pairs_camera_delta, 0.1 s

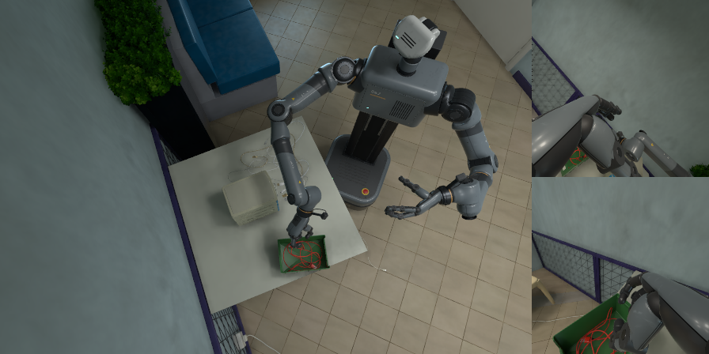R 157 269 1333, 34 68 65, -83 54 -13, 13, tips 17 26 107, 26 67 109, 6 44 75, -13 40 66. L 438 59 1071, -86 -35 36, 46 -86 25, 96, tips 17 13 122, 29 -106 124, 6 -107 125, -18 -107 121. Camera 1585, -8 -33 -94

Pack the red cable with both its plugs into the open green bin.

R: position x=+4 y=-48 z=-16 rotation rx=-1.9 ry=+1.8 rz=+0.1 grip=+1 thumb thumb_x=+0 thumb_y=+0 thumb_z=+0 index index_x=-1 index_y=+1 index_z=+1 middle middle_x=+0 middle_y=+0 middle_z=+0 ring ring_x=+0 ring_y=+0 ring_z=-1 | L: position x=+0 y=+0 z=+0 rotation rx=+0.0 ry=+0.0 rz=-0.1
